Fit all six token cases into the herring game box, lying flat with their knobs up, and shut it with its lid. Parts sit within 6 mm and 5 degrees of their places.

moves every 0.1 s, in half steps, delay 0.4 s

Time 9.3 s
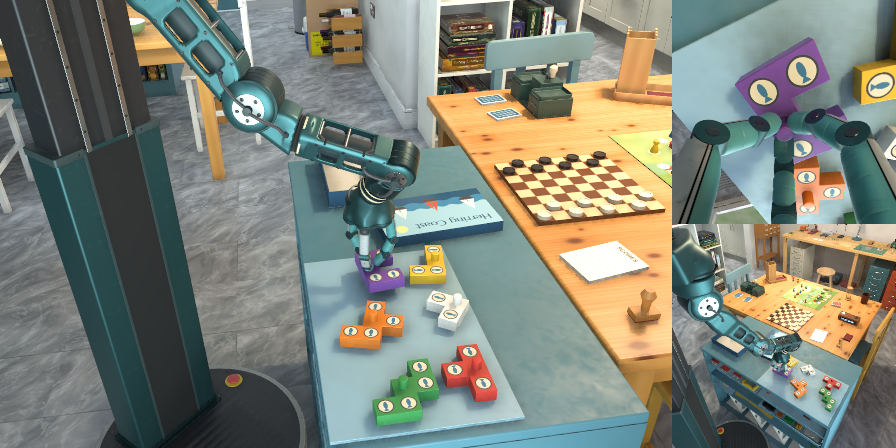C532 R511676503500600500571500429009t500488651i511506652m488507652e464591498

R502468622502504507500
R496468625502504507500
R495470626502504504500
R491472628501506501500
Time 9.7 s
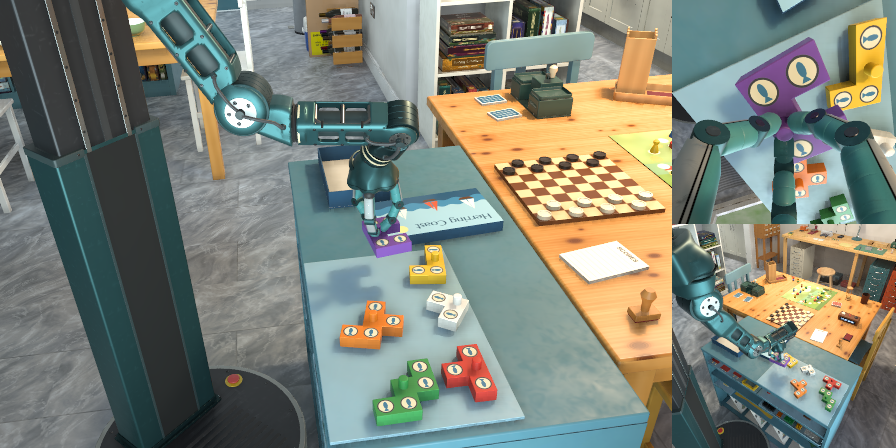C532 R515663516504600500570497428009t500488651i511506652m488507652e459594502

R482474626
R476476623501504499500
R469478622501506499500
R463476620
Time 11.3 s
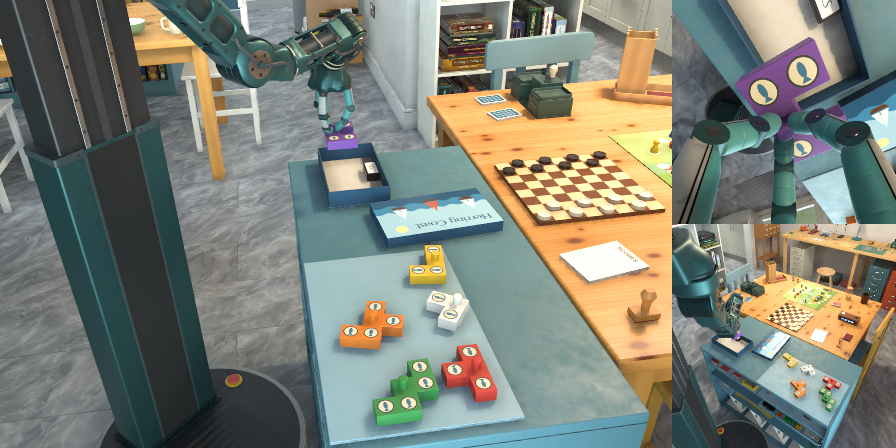C532 R493646598500600500562500421009t500488651i511506652m488507652e456587539

R500514500e500516500
R500530500e500534500
R499544499e500544500
R500552500t500522486i469484476m532483474e500542500
R500552500i469484476m532483474e500542500
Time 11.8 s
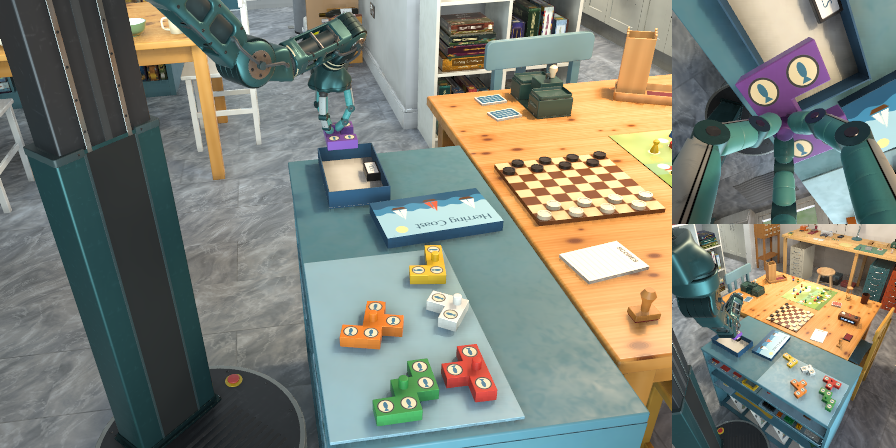C532 R493646598500600500562500421009t500488651i511506652m488507652e456587539

R500546500i469484476m532483474e500542500
R500538500i469484476m532483474e500542500
R500538500i469484476m532483474e500542500
R500538500i469484476m532483474e500542500
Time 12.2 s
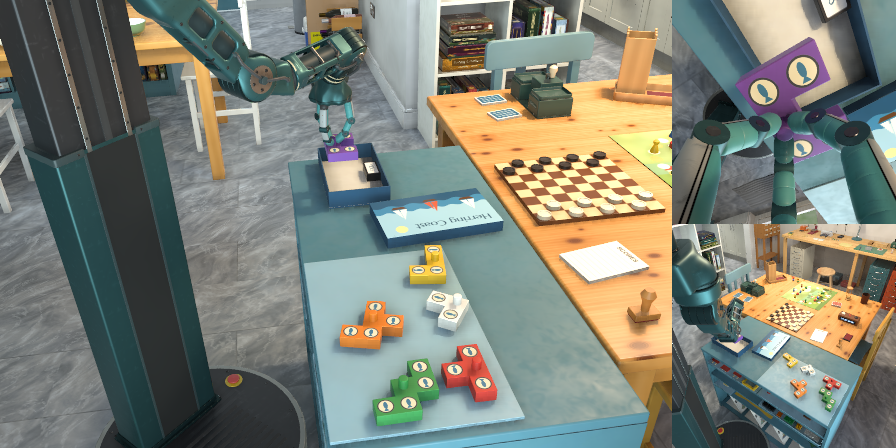C532 R493655598500600500562500421009t500488651i511506652m488507652e456595539

R500534500i469484476m532483474e500542500
R500524500i469484476m532483474e500538500
Ri469484476m532483474
Ri469484476m532483474
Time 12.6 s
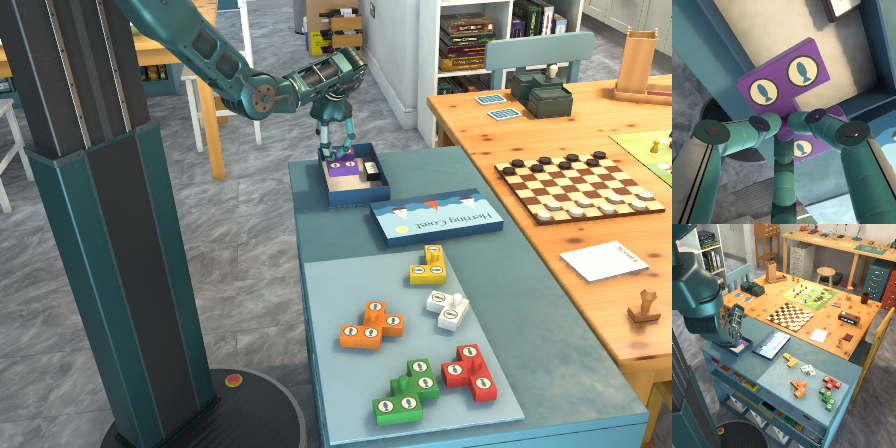C532 R493665598500600500562500421009t500488651i511506652m488507652e456604539

Ri469484476m532483474
Ri469484476m532483474
Ri469484476m532483474
R500500500499500499500i469484476m532483474
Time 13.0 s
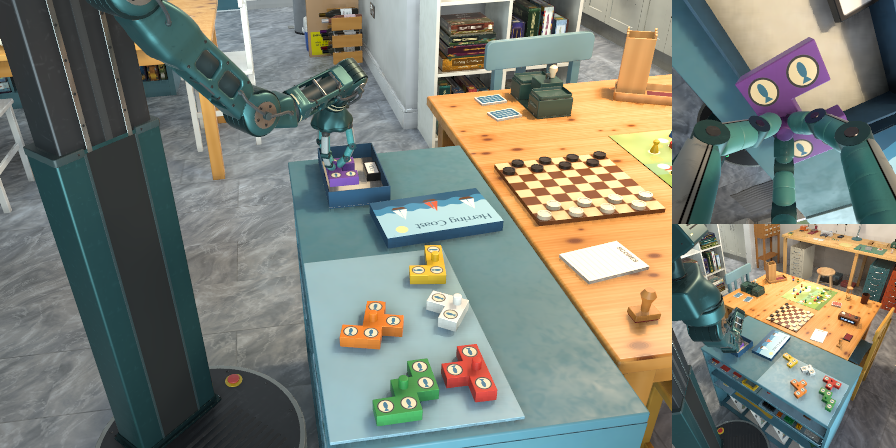C532 R493670598500600500562500421009t500488651i511506652m488507652e456611539

R500504497496500499500i469484476m532483474
R500506494496500499500i469484476m532483474
R500514494i469484476m532483474
R500520497499498499500i469484476m532483474
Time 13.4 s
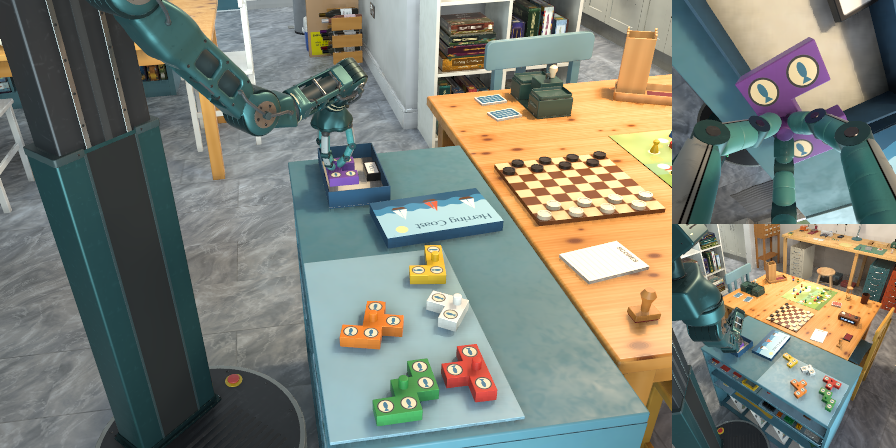C532 R493670598500600500562500421009t500488651i511506652m488507652e456611539

R500524497i469484476m532483474
R500526497i469484476m532483474
R499532499i469485476m532483474
R499530499i469485476m532483474
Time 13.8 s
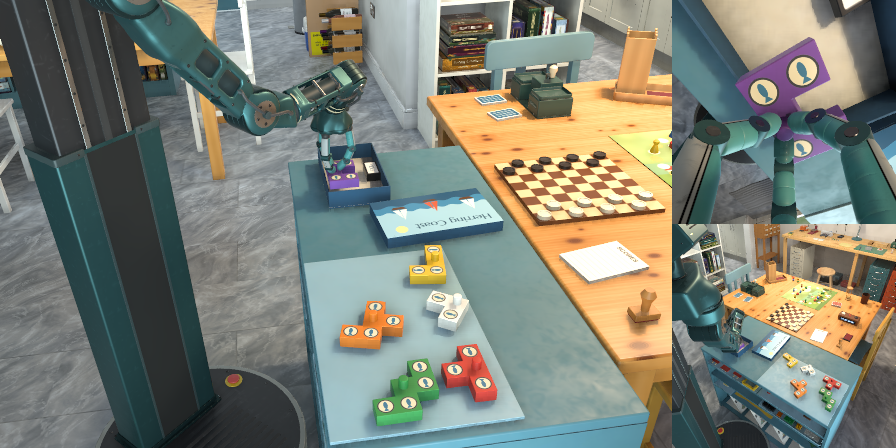C532 R493672597501600498562498421009t500488651i511506652m488507652e456611539

R496518496i469485476m532483474
R494508495i469485476m532483474
R496504496i469485476m532483474
R499502499i469485476m532483474
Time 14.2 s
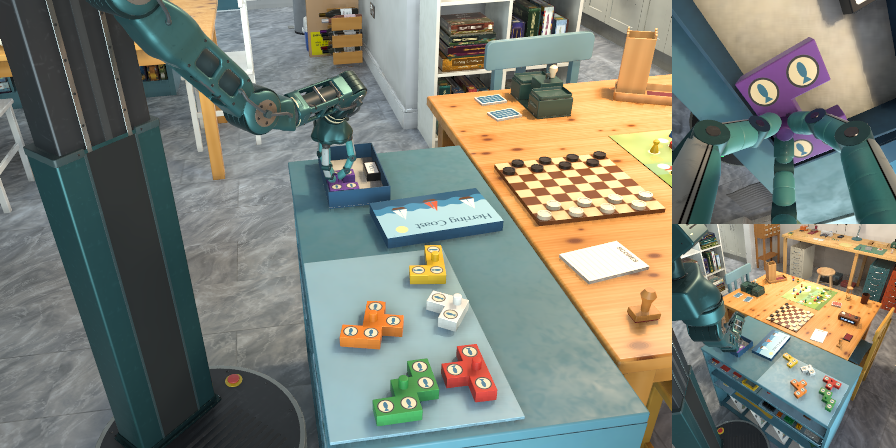C532 R493678597501600497562497422009t500488651i511506652m488507652e456610539

Ri469485476m532483474
Ri469485476m532483474
Ri469485476m532483474
Ri469485476m532483474
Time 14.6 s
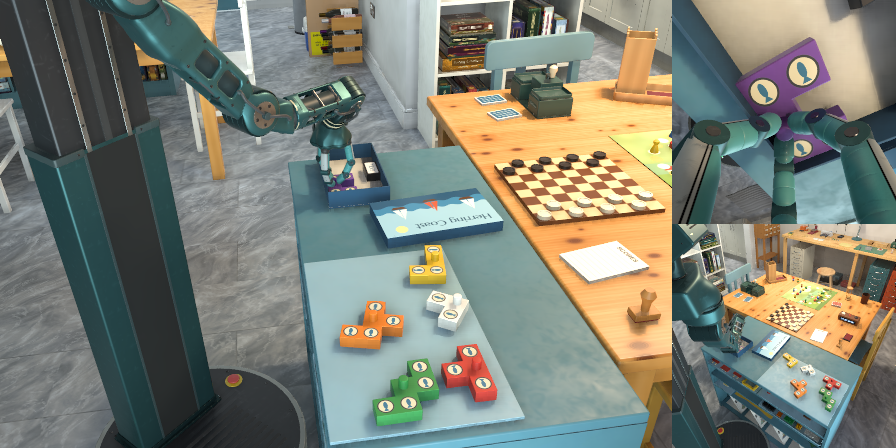C532 R492680596501600497562497422009t500488651i511506652m488507652e456611539

R500500500t500515492i478489486m523488485
Rt500504498i494497497m506497497
Rt500499500i501500500m499500500
Rt500499500m499501500
Rt500498500i501501500m499501500
Ri501501499m499501499
Rt500499499
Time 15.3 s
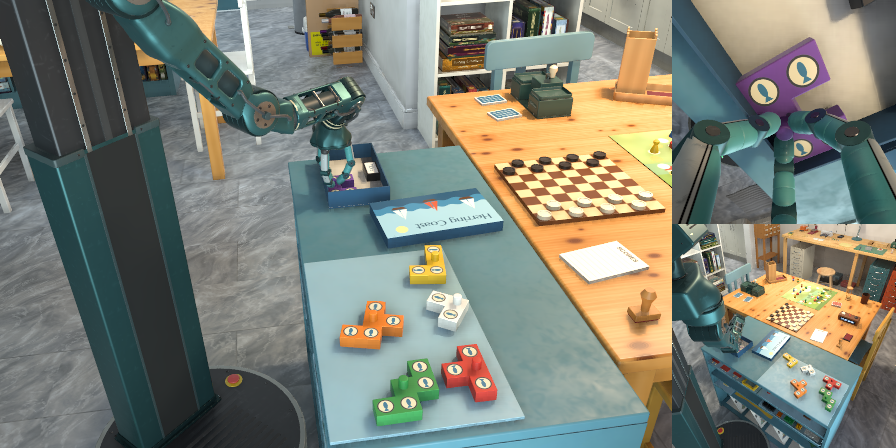C532 R492681596501600497562497422011t500487652i512507652m487507652e456611539

hold
R500494497t500497500i503502500m497502500
R501476496500502500500t500493501i506504501m493504501
R509464487500504500500t500492501
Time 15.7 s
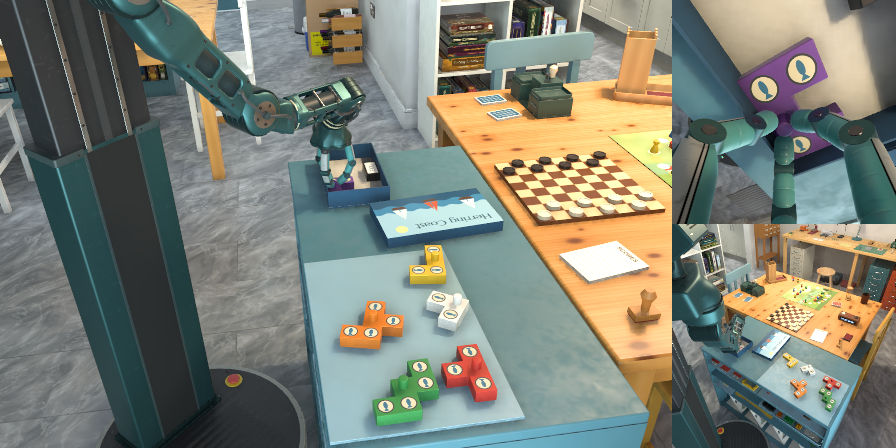C532 R492681596501600497562497422015t500485652i514508652m486508652e456611539

R533468463500510500500i505503501
R554480433500518500500
R568490408500524500500
R573496391500526500500
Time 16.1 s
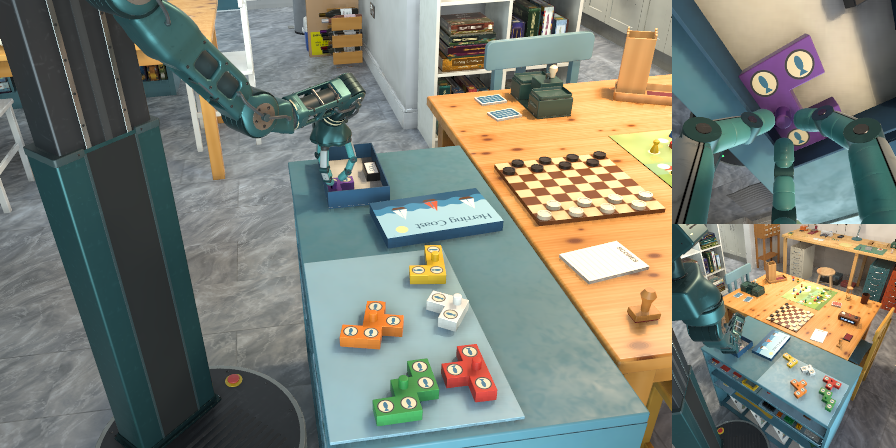C532 R493677596501600498562497421024t500480652i518510652m482510652e455611538

R568498384500528500500
R564498383500530500500
R555500380500530500500
R549502378500528500500
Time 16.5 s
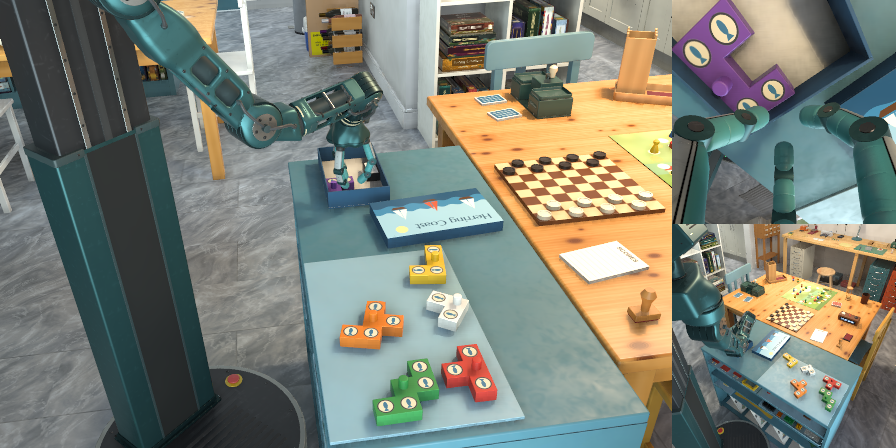C532 R505673580501600498550498413032t500476652i521512653m479512653e457614531

R542502374500528500500
R532500371500530500500
R518498371499530499500
R508498371499532499500
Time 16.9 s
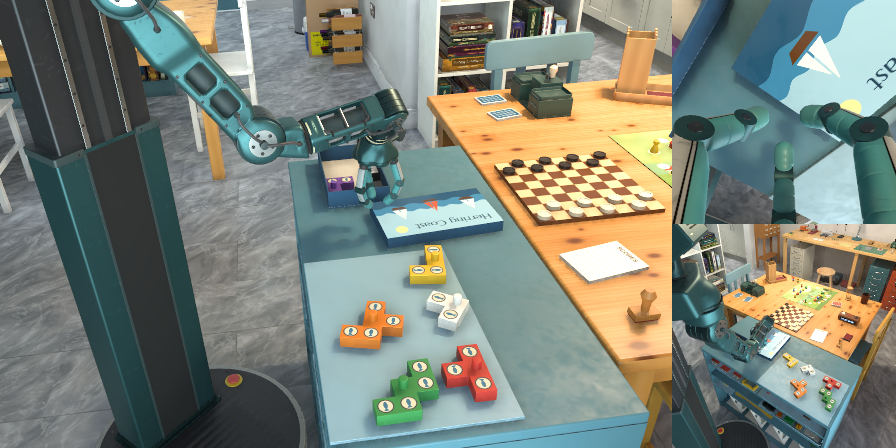C532 R518673554500600499530499405032t500476652i521512653m479512653e460616519

R499498371500532500500
R491498369500530500500
R481496368499530499500
R469496369499532499500
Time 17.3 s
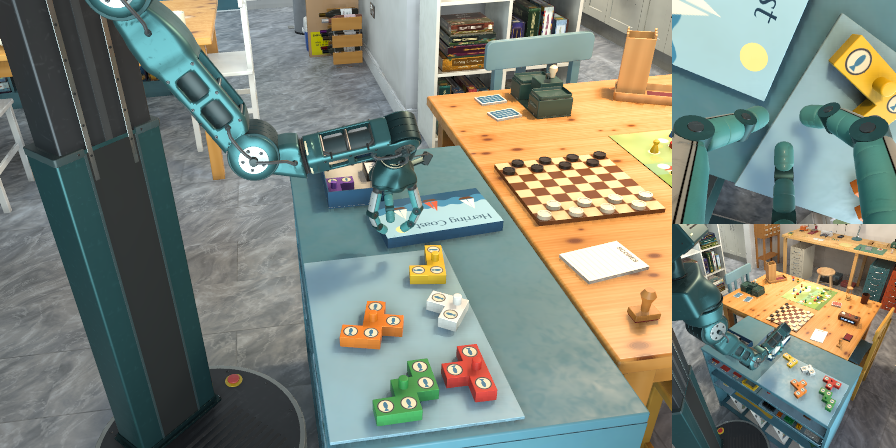C532 R524673527500600499508499400032t500476652i521512653m479512653e460617507

R461498372500532500500
R456502381499530501500
R460502398499528501500
R465504421499522501500
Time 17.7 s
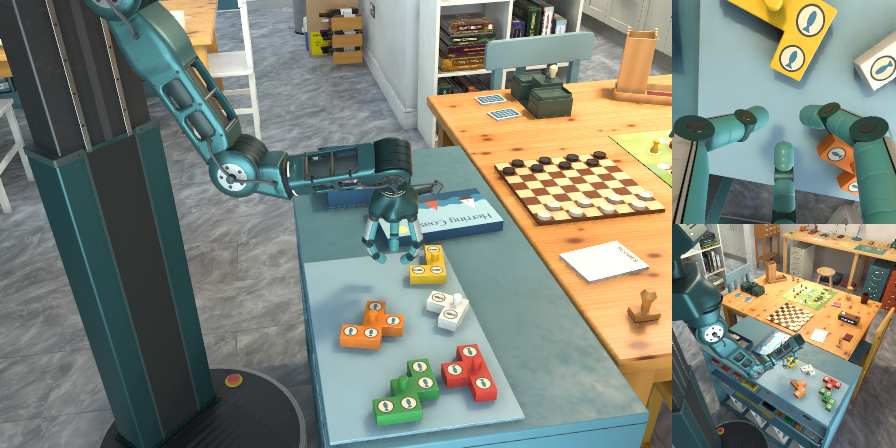C532 R521672498501600500485500401032t500476652i521512653m479512653e455620496

R477510453497512500500
R487514478497506500500
R495510493
hold
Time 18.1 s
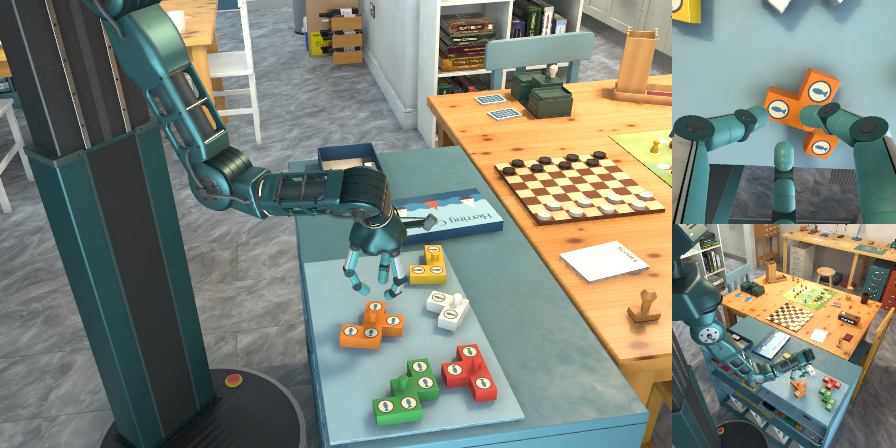C532 R512672474500600501463501407032t500476652i521512653m479512653e448622488

hold
R501514499
R501528496500502500500t500502501i497498500m503498500
R501532496t500503499i495497498m505497498
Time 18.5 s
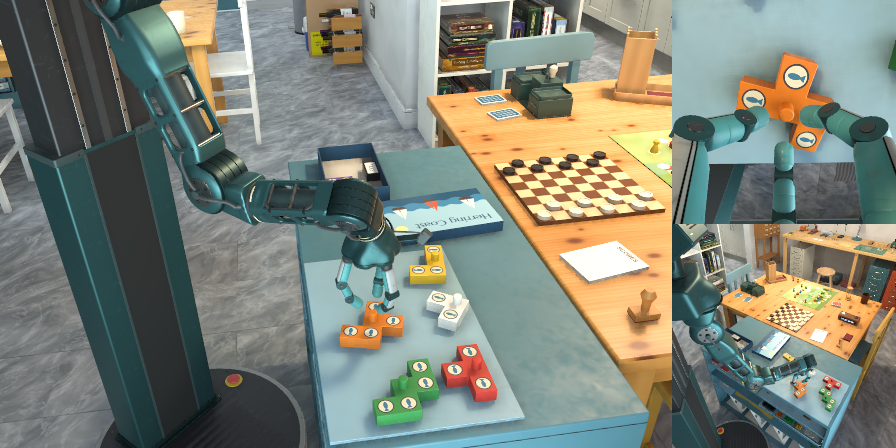C532 R510675469500600500460500409032t500476652i521512653m479512653e446622487

R501528499t500509496i487492494m513493494
R500518500t500501500i499500500m501500500
hold
Ri506504503m494503503
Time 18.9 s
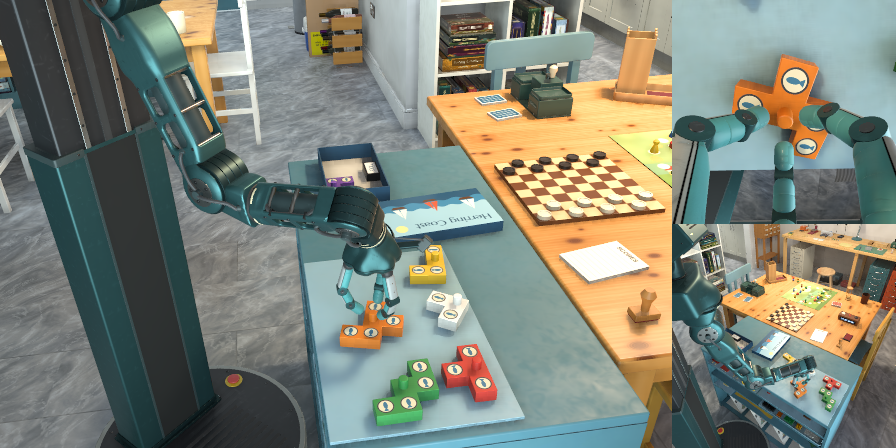C532 R510678469500600500459500409030t500477653i520512653m480512653e446622486

Rt500501501i500500501m500500501
Rt500505500i496498500m503498500
Rm504498500
Rt500505500i496497500m504498500
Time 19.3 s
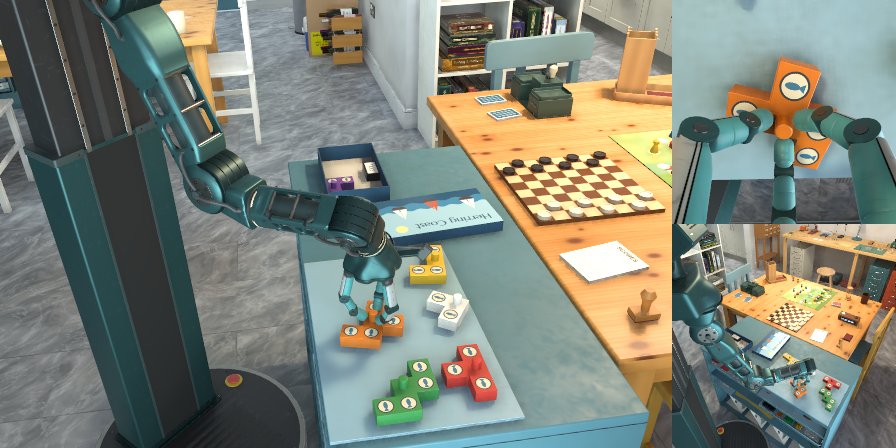C532 R510682469500600500459500409023t500479652i517510652m483510652e446622486

Rt500505500i496498500m504498500
Rt500505500i496498500m504498500
Rt500500499i499500500m504498500
Rt500510495i488493493m512493493
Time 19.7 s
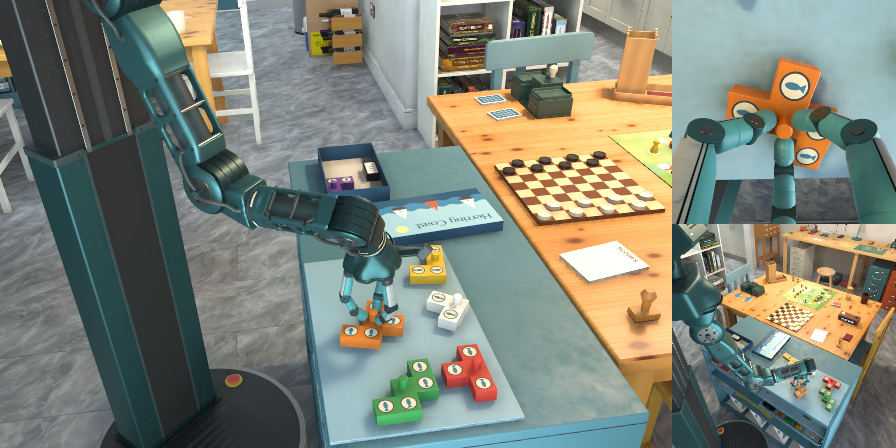C532 R510681469500600500459500409017t500484652i514508652m485509652e446622486

Rt500519489i476486483m523487484
Rt500527484i468482474m530483475
Rt500525484
R500496500
R500480500
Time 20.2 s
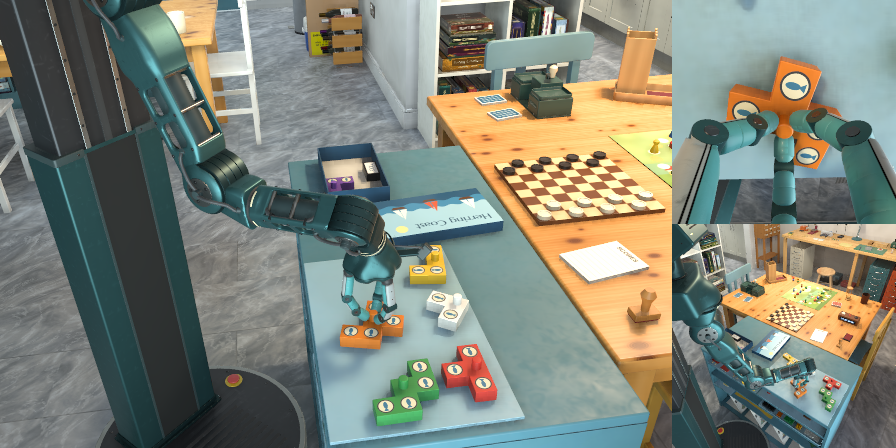C532 R510681469500600500459500409011t500486652i512507652m488507652e446622486

R501460501
R506440508
R515432522500498500500
R539454556500496500500
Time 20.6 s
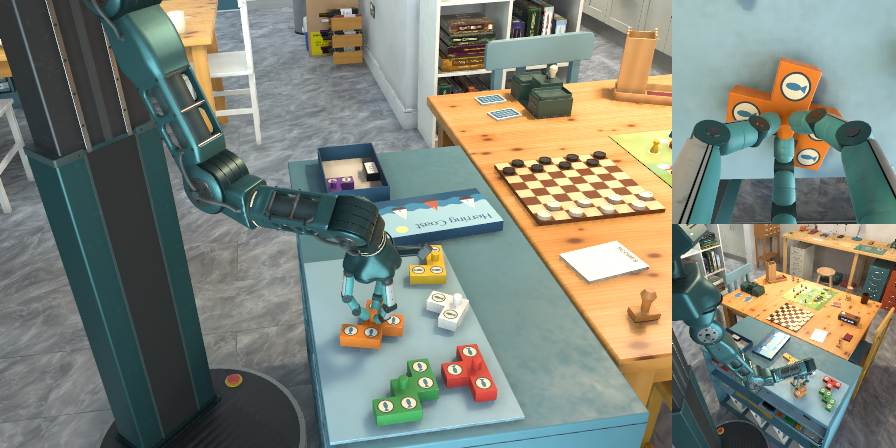C532 R510681469500600500459500409009t500488652i512507652m489506652e446622486

R561484588500494500500
R565498608501492501500
R558500613501492501500
R548500615500492500500
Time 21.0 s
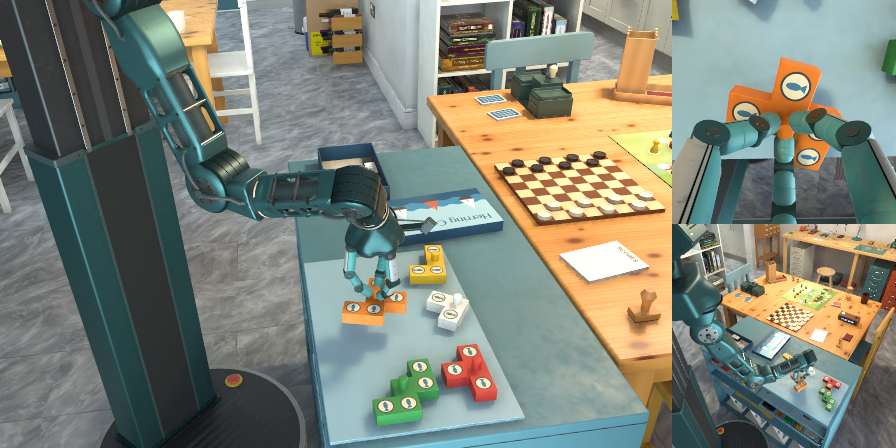C532 R513669472501600500460500409009t500488652i512507652m489506652e447622487

R542498615500494497500
R534498618501494499500
R527498620501492499500
R519500624501492499500
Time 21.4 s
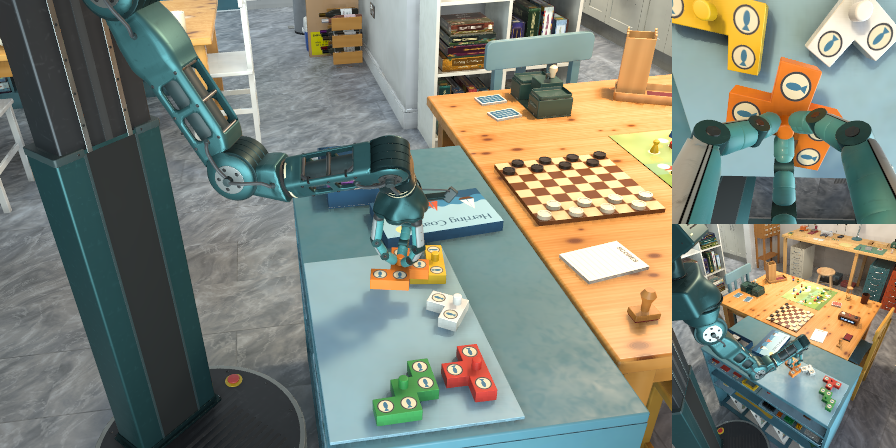C532 R525668495499600500465499406009t500488652i512507652m489506651e455619493

R512502625501494499500
R503500626501494499500
R495498626501494499500
R486498624501492499500
